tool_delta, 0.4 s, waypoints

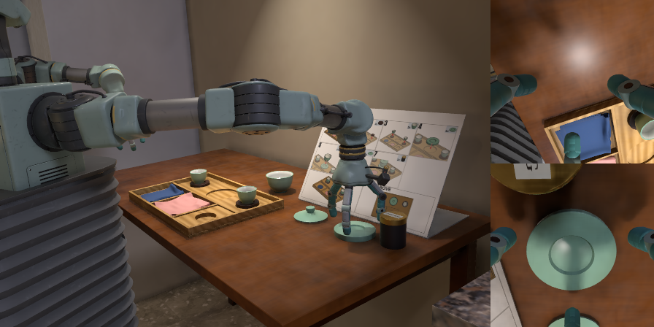R 230 402 993, 0 100 -1, -100 0 -7, 114, tips 0 -65 147, 56 32 147, -56 33 147. L -422 283 1531, 14 98 10, 64 -17 75, 75, tips 0 45 146, 39 -23 146, -39 -23 146. Base. Camera 442, -2 24 97, 100 7 0

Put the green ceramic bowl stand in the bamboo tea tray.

R500499523500499501501t500500500i500500501m500500500 L500500500500500501501t500500500i500500500m499500500 B500500500
